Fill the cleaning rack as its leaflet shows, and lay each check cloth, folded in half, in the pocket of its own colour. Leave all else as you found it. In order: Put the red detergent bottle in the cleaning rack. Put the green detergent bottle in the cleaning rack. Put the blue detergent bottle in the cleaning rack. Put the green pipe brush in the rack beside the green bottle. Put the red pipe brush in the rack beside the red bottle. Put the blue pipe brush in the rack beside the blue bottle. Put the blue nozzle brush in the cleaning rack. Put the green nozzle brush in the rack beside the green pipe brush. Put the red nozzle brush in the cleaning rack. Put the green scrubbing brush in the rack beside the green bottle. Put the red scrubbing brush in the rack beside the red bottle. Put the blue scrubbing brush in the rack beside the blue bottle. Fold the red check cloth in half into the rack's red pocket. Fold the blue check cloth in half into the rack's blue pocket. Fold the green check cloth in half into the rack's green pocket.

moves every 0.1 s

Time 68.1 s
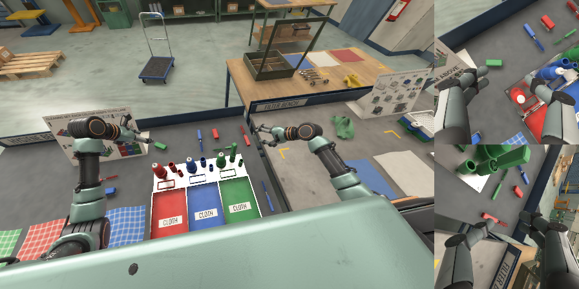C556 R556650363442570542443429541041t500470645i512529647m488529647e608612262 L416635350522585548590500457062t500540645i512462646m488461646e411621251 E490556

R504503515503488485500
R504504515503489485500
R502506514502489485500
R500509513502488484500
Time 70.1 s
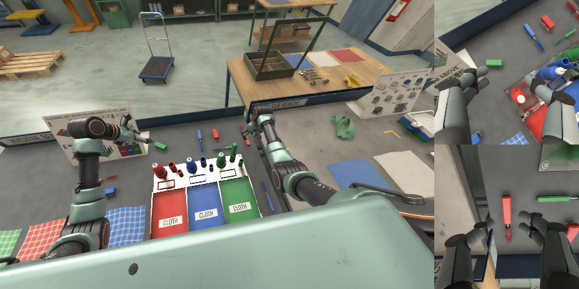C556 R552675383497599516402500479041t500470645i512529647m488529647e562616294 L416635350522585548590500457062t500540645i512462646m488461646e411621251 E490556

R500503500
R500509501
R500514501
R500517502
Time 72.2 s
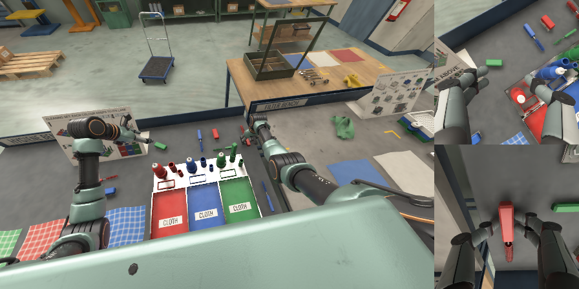C556 R551693386497599517402500479023t500480645i512519647m488520647e559611300 L416635350522585548590500457062t500540645i512462646m488461646e411621251 E490556

Rt500505500i500495500m500495500
Rt500505500i500495500m500494500
Rt500503499i500497499m500497499
Rt500509496i500493497m500493497
Rt500515493i500489495m500489495
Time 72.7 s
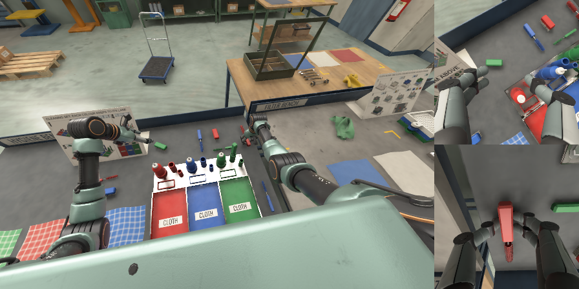C556 R551693386497599516402500479018t500482645i512517647m488517647e559611300 L416635350522585548590500457062t500540645i512462646m488461646e411621251 E490556

R500499499t500516493i500488495m500488495
Rt500516493m500487495
Ri500488496
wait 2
R500488498
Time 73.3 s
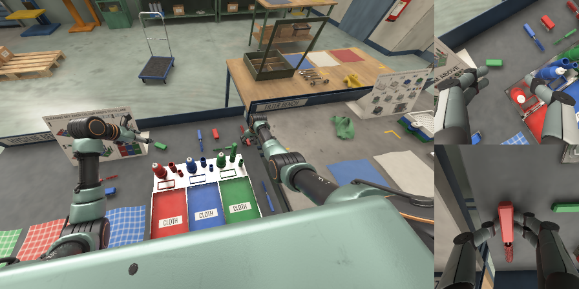C556 R551692386497599516402500479017t500483645i512517646m488517646e559611300 L416635350522585548590500457062t500540645i512462646m488461646e411621250 E490556

R500476497
R501464497501501501500
R501456496501502502500
R501455495502507504500
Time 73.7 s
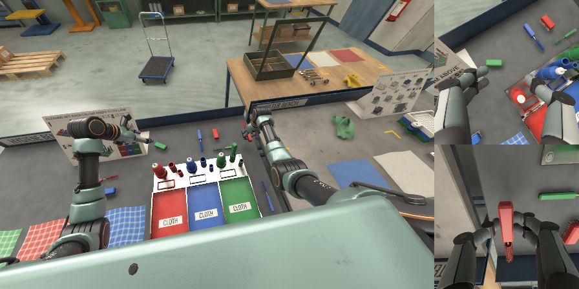C556 R551676385495598518402499482017t500483645i512517646m488517646e561615296 L416635350522585548590500457062t500540645i512462646m488461646e411621251 E490556

R500461495504512507500
R500472496505515509500
R500479496505516509500
R500483496505517509500
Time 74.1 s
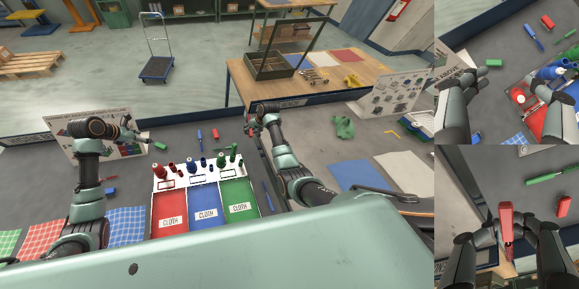C556 R551665384488596527401487504017t500483645i512517646m488517646e566618290 L416635350522585548590500457062t500540645i512462646m488461646e411621251 E490556

R500484497505516509500
R499483497504516510500
R500483496504516511500
R500483496504515512500
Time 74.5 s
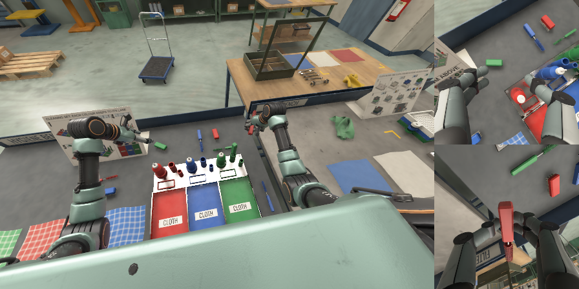C556 R550658383482591536408472526017t500483645i512517646m488517646e571621285 L416635350522585548590500457062t500540645i512462646m488461646e411621251 E490556

R500484496504515512500
R500483497503515512500
R499483497503515512500
R500483496503515513500
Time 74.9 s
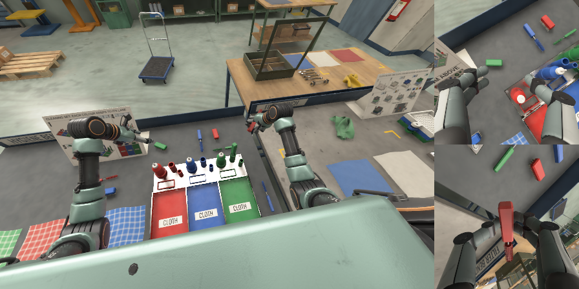C556 R550651382475586545422455543017t500483645i512517646m488517646e576622280 L416635350522585548590500457062t500540645i512462646m488461646e411621251 E490556

R499484496503514513500
R500484496502514513500
R500483497501513514500
R500483497501513515500
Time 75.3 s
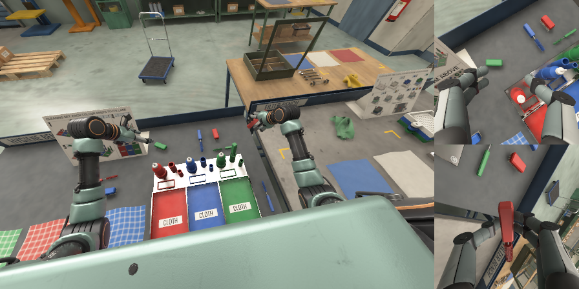C556 R549644381469579553443440556017t500483645i512517646m488517646e582622276 L416635350522585548590500457062t500540645i512462646m488461646e411621251 E490556

R499483497501513515500
R499485496501512514500
R498485496501512515500
R495487494500512515500
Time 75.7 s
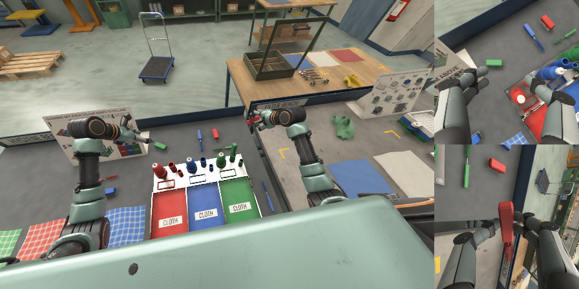C556 R548638380463571560469429564017t500483645i512517646m488517646e588621272 L416635350522585548590500457062t500540645i512462646m488461646e411621251 E490556

R493488494500512516500
R491490493500511516500
R490491492499510516500
R490491492499510516500
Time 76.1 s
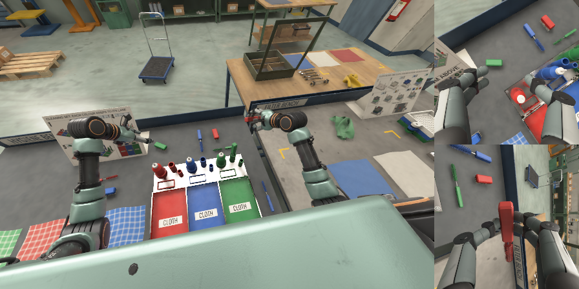C556 R544634378458562566497427568017t500483645i512517646m488517646e591622267 L416635350522585548590500457062t500540645i512462646m488461646e411621251 E490556

R489491492499510517500
R489491492499509517500
R489492492498509517500
R489492493498509517500
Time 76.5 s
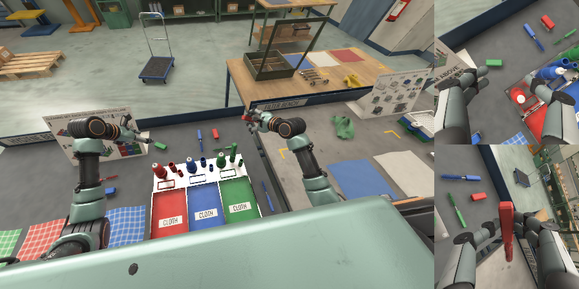C556 R539630375453553571525431568017t500483645i512517646m488517646e591623262 L416635350522585548590500457062t500540645i512462646m488461646e411621251 E490556

R489492493498508517500
R490492493498507517500
R490492492497507518500
R489491492497507518500
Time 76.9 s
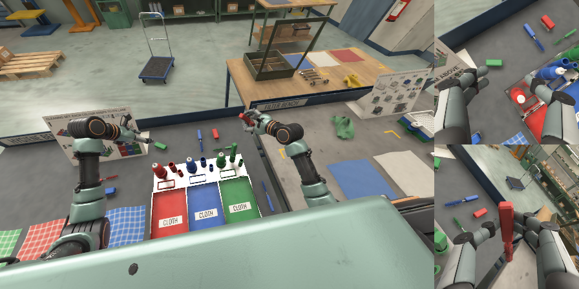C556 R535627373449543574549444566017t500483645i512517646m488517646e589625257 L416635350522585548590500457062t500540645i512462646m488461646e411621251 E490556

R489492492497507518500
R489492493497507518500
R489492493497506518500
R490492493496505518500
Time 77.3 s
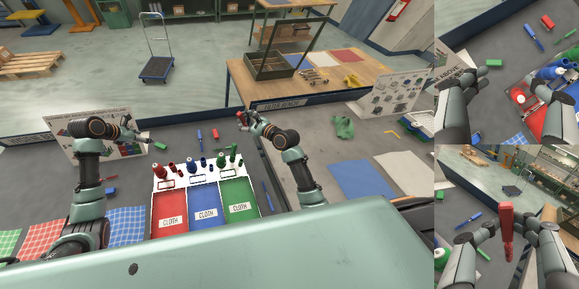C556 R530624370446532578568463563017t500483645i512517646m488517646e585627252 L416635350522585548590500457062t500540645i512462646m488461646e411621251 E490556

R490492492496504519500
R490491492496504519500
R489492492496504518500
R490493493496504516500
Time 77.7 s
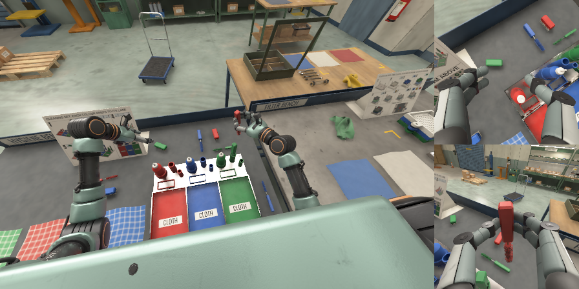C556 R525621367443523579579487560017t500483645i512517646m488517646e581628248 L416635350522585548590500457062t500540645i512462646m488461646e411621251 E490556

R492494495497503514500
R495495496498502510500
R497497497498502507500
hold
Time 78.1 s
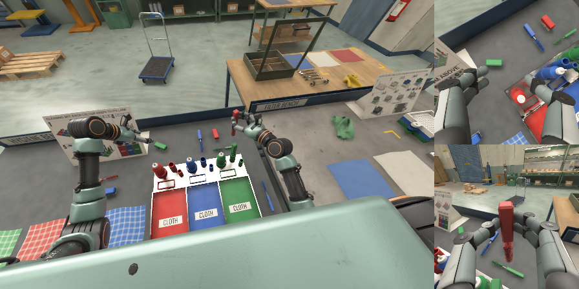C556 R523619366444518581582500557017t500483645i512517646m488517646e577629245 L416635350522585548590500457062t500540645i512462646m488461646e411621251 E490556

R500498498500500501500
hold
hold
hold
B499505500
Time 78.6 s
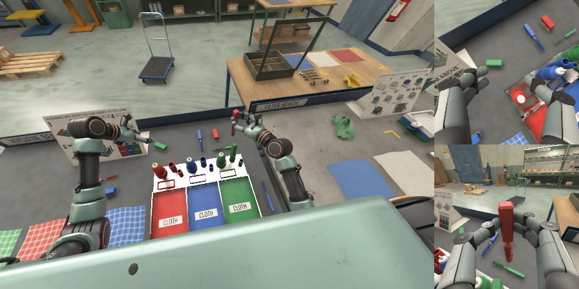C556 R523619366443517581582500558017t500483645i512517646m488517646e577629245 L416635350522585548590500457062t500540645i512462646m488461646e411621251 E490556

B497515500
B495526500
B493536500
B491546501
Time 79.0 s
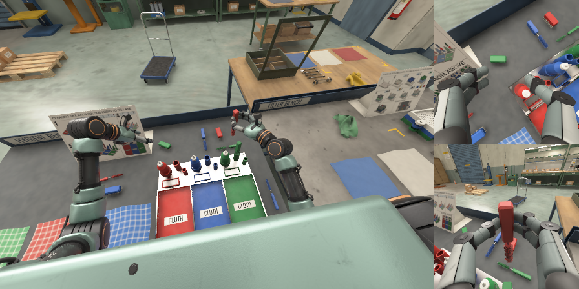C556 R522619366443517580582501558017t500483645i512517646m488517646e572629243 L415635350522585548590501457062t500540645i512462646m488461646e406620249 E490556

B490553501
R499499499 B488560501
B488564500
B487566500
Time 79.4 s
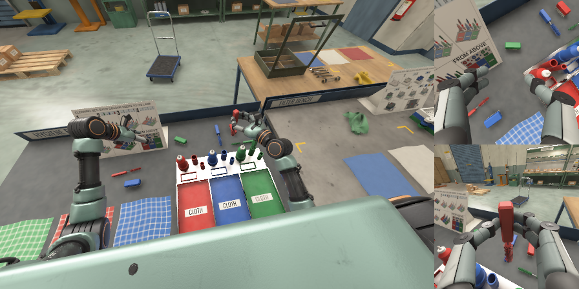C556 R523619366443517580582500558017t500483645i512517646m488517646e577629245 L416635350522585548590500457062t500540645i512462646m488461646e411621251 E490556

B487567501
B487566501
B488563501
B489558500
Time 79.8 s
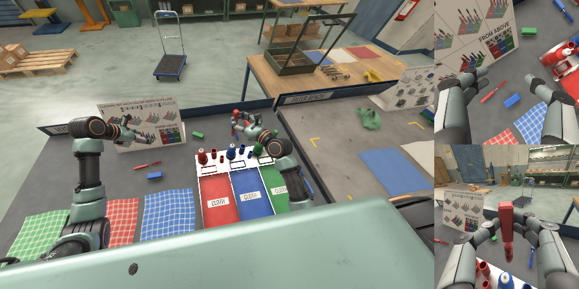C556 R524619366443517581582500558017t500483645i512517646m488517646e578629245 L417635350523585548590500457062t500540645i512462646m488461646e412621251 E490556

B490552500
B491545500
B493535501
B495525501
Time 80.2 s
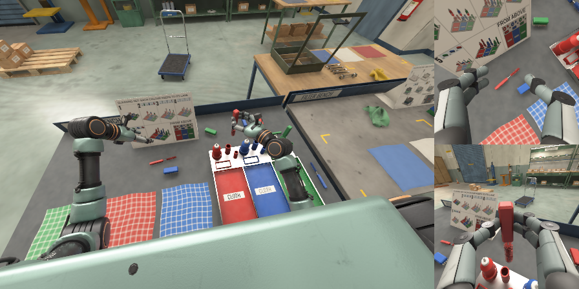C556 R524619367443517581582500558017t500483645i512517646m488517646e578629245 L417636350523585548590500457062t500540645i512462646m488461646e413621252 E490556

B498514500
hold
hold
hold
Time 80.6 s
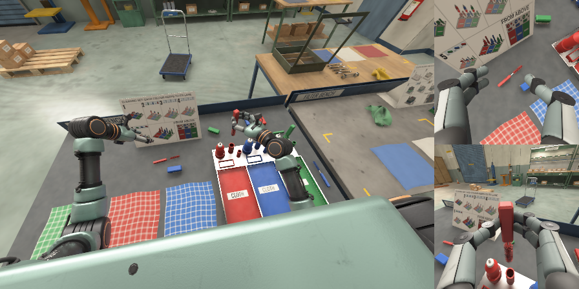C556 R524619367443517581582500558017t500483645i512517646m488517646e578629245 L417635350522585548590500457062t500540645i512462646m488461646e412621251 E490556

hold
hold
hold
hold
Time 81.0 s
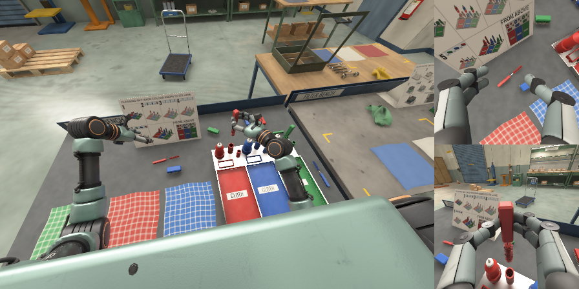C556 R523619366443517580582500558017t500483645i512517646m488517646e577629245 L416635350522585548590500457062t500540645i512462646m488461646e411621251 E490556

hold
hold
hold
R500504499
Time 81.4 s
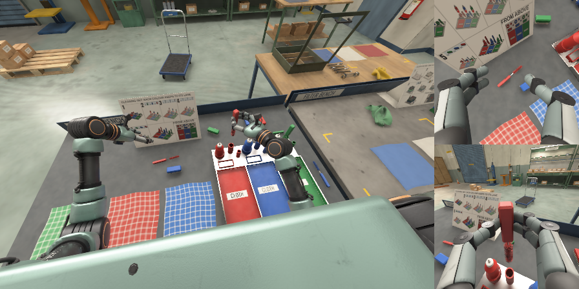C556 R523619366443517580582500558017t500483645i512517646m488517646e577629245 L416635350522585548590500457062t500540645i512462646m488461646e411621251 E490556

R500510498
R500517498
R501521499
R501523499
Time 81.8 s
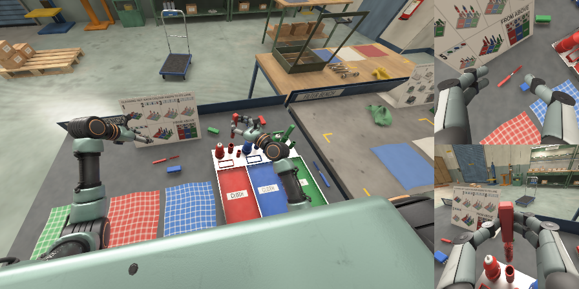C556 R523624366443517580582500558017t500483645i512517646m488517646e576629243 L416635350522585548590500457062t500540645i512462646m488461646e411621251 E490556

R501524499
R501524499
R501522499
R500517498
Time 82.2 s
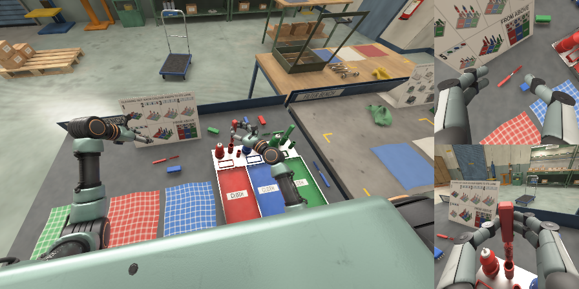C556 R524636366443517581582500558017t500483645i512517646m488517646e574629241 L416635350522585548590500457062t500540645i512462646m488461646e411621251 E490556

R500511498500501501500
hold
R501501499500500500500
hold
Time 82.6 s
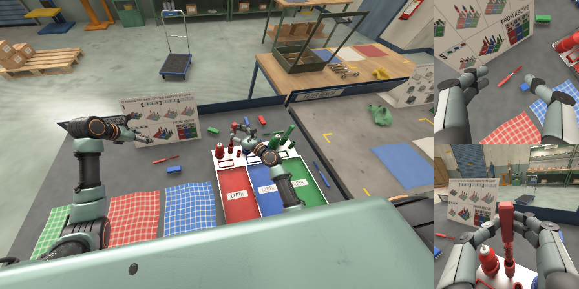C556 R524639366444517581582501557017t500483645i512517646m488517646e573630241 L416635350522585548590500457062t500540645i512462646m488461646e411621251 E490556

hold
hold
R500501500
R499503500
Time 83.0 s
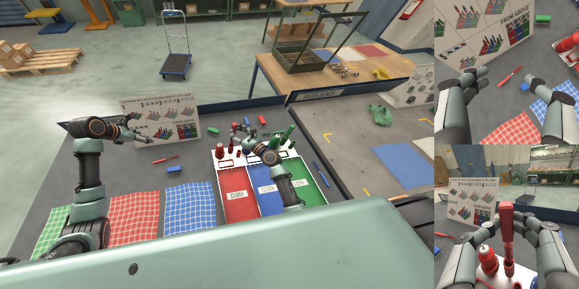C556 R524640366444517581582500557017t500483645i512517646m488517646e573630241 L416635350522585548590500457062t500540645i512462646m488461646e411621251 E490556

R499504499
R500504499
R501505499
R501505499
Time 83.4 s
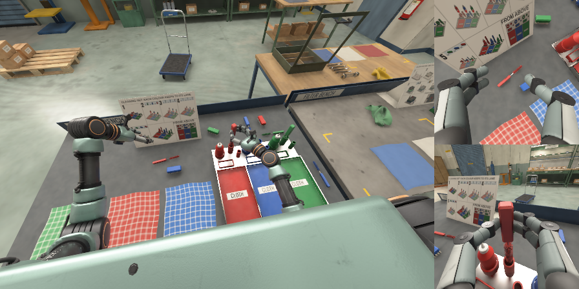C556 R523642366444517581582500557017t500483645i512517646m488517646e572630241 L416635350522585548590500457062t500540645i512462646m488461646e411621251 E490556

R501505499
R500505499
R500505499
R500505499
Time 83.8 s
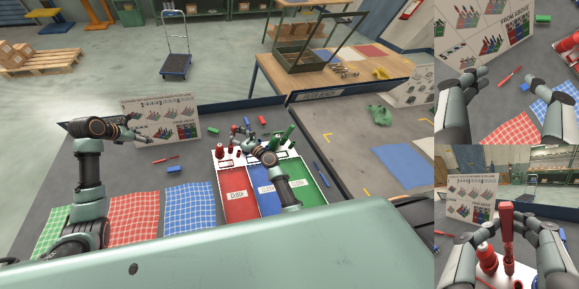C556 R523645366444517581582500557017t500483645i512517646m488517646e572630241 L416635350522585548590500457062t500540645i512462646m488461646e411621251 E490556

R501505499
R501504499
R501504499t500515494i500487495
R500505499
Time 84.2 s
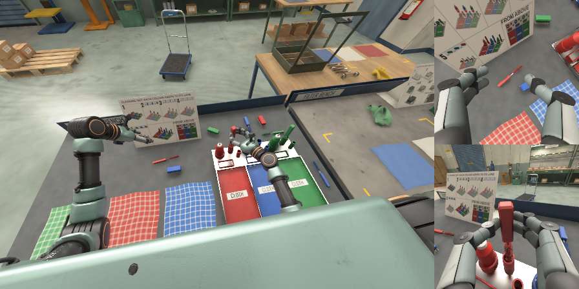C556 R523647367444517581582500557017t500483645i512517646m488517646e571630241 L416635350522585548590500457062t500540645i512462646m488461646e411621251 E490556

R500505499
R500505499
R501505499
R501505499
